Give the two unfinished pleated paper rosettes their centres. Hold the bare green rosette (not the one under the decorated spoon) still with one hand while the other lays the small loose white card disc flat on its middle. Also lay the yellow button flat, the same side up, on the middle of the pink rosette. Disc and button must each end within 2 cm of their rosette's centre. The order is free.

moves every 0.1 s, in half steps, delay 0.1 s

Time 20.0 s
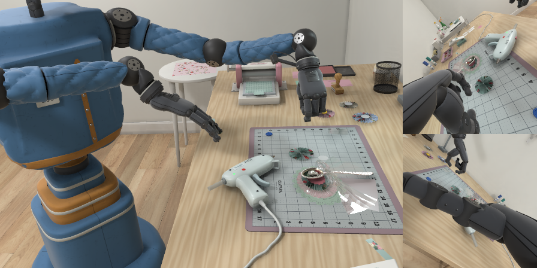C527 R484611466509599489599489487096t624501532i532628611m506624621r479633608e386560439 L561617494500600500500500600015t517476608i526432609m506456575r487460567e502581557

R563522511494470494500 L462494446500526500500
R550516509494476494500 L470494458500520500500
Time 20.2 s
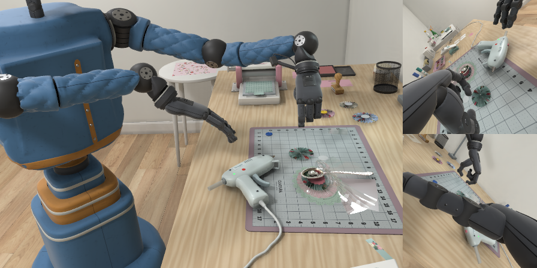C527 R492615466512599489599488500096t624501532i532628611m506624621r479633608e390563444 L557617487500600500512500599015t517476608i526432609m506456575r487460567e501579552

R535512507495482496500 L477496470500516500500
R518506503498490497500 L485496483500510500500
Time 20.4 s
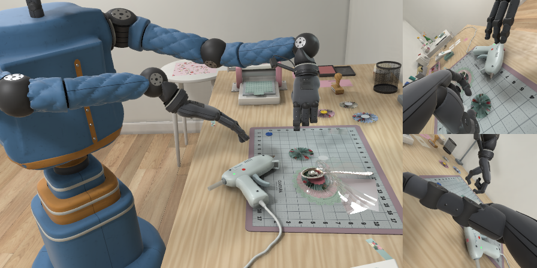C527 R497617467514598488599487508096t624501532i532628611m506624621r479633608e393564448 L555617483500600500519500598015t517476608i526432609m506456575r487460567e500577548

R505500501499496498500 L490496495
hold
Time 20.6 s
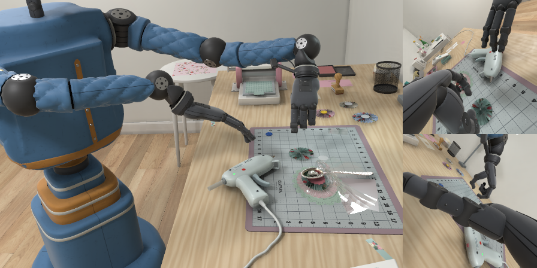C527 R499618467515598487598486511096t624501532i532628611m506624621r479633608e393565449 L554617481500600500522500597015t517476608i526432609m506456575r487460567e500576547

hold
hold
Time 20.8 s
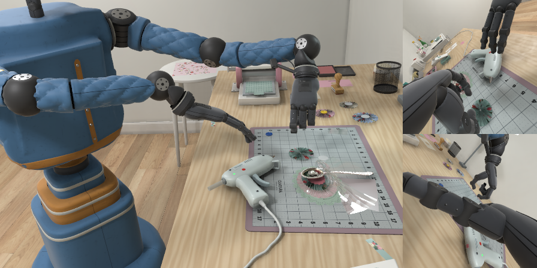C527 R499618467515598487598486511096t624501532i532628611m506624621r479633608e394565449 L554617481500600500522500598015t517476608i526432609m506456575r487460567e500576547

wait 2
L495498503
hold
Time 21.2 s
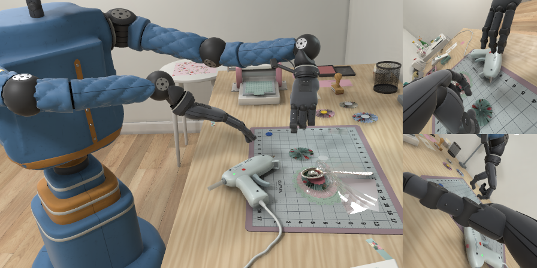C527 R499618467515598487598486511096t624501532i532628611m506624621r479633608e393565449 L554617481500600500522500598015t517476608i526432609m506456575r487460567e500577547

hold
hold
Le503490501
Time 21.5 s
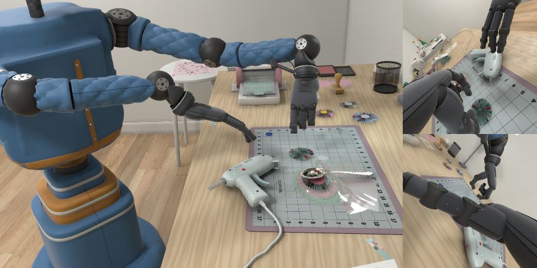C527 R499618467515598487598486511096t624501532i532628611m506624621r479633608e394565449 L554617481500600500522500598015t517476608i526432609m506456575r487460567e500577547

hold
Le506480506
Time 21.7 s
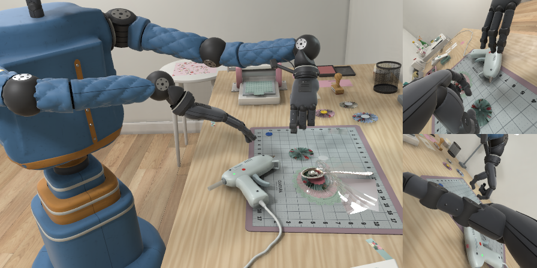C527 R499618468515598487598486511096t624501532i532628611m506624621r479633608e394565449 L554617481500600500522500598015t517476608i526432609m506456575r487460567e501576548

hold
Le505478504
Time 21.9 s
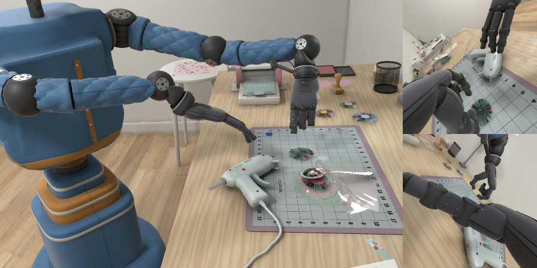C527 R499617467515598487598486511096t624501532i532628611m506624621r479633608e393565449 L554617481500600501522499598015t517476608i526432609m506456575r487460567e502574549

hold
Le505478501
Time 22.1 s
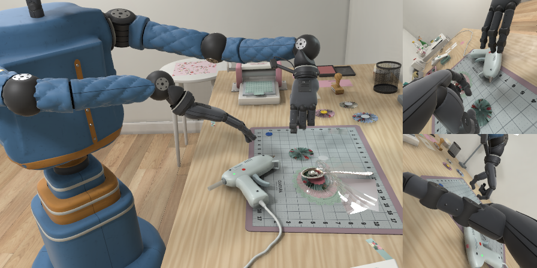C527 R499617467515598487598486511096t624501532i532628611m506624621r479633608e393565449 L554617481500600501522499598015t517476608i526432609m506456575r487460567e502572551

hold
Le503480498
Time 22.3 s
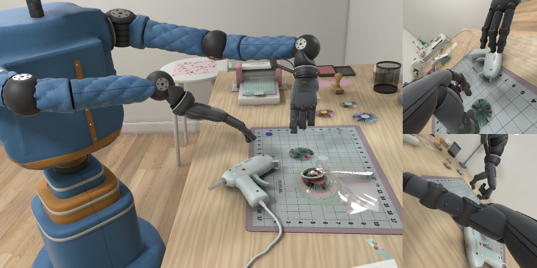C527 R499618467515598487598486511096t624501532i532628611m506624621r479633608e393565449 L554617481500600501522499598015t517476608i526432609m506456575r487460567e503570552

Le502478496
Le502478496
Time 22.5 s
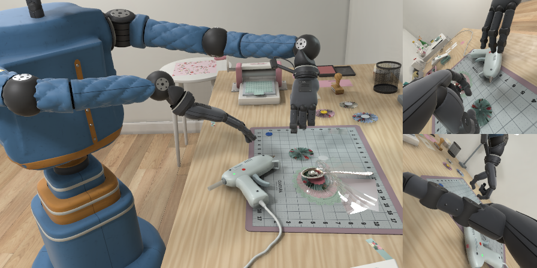C527 R499618468515598487598486511096t624501532i532628611m506624621r479633608e393565449 L554617481500600500522500598015t517476608i526432609m506456575r487460567e504568553

hold
Le499484491
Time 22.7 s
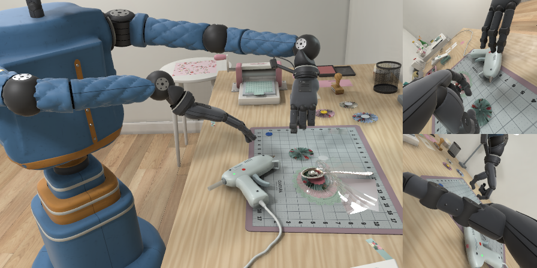C527 R499618468515598487598486511096t624501532i532628611m506624621r479633608e394565449 L554617481500600500522500598015t517476608i526432609m506456575r487460567e504566553

Le499480491
Le499480491
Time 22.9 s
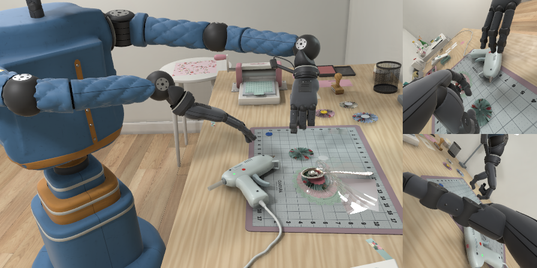C527 R499617467515598487598486511096t624501532i532628611m506624621r479633608e393565449 L554617481500600500522500598015t517476608i526432609m506456575r487460567e504564553

hold
Le498486489
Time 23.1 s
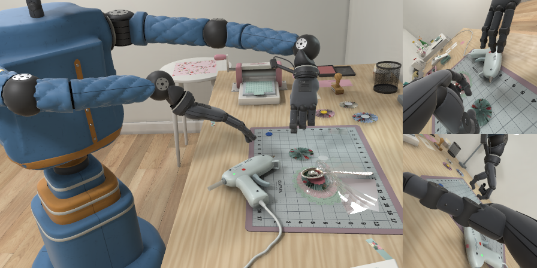C527 R499618468515598487598486511096t624501532i532628611m506624621r479633608e393565449 L554617481500600500522500598015t517476608i526432609m506456575r487460567e505562553

Le499482487
Le498482485
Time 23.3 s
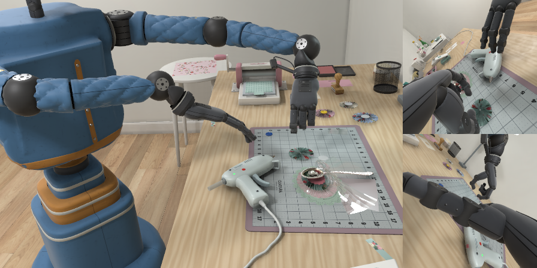C527 R499618468515598487598486511096t624501532i532628611m506624621r479633608e394565449 L554617481500600500522500598015t517476608i526432609m506456575r487460567e505560553

hold
hold
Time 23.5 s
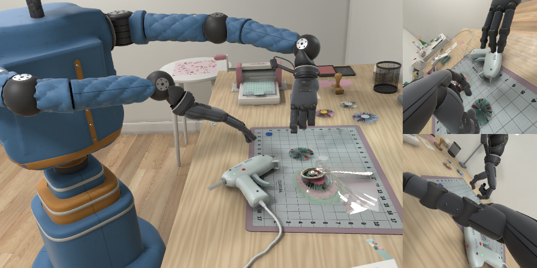C527 R499617468515598487598486511096t624501532i532628611m506624621r479633608e393565449 L554617481500600500522500598015t517476608i526432609m506456575r487460567e505558553

hold
R497496502
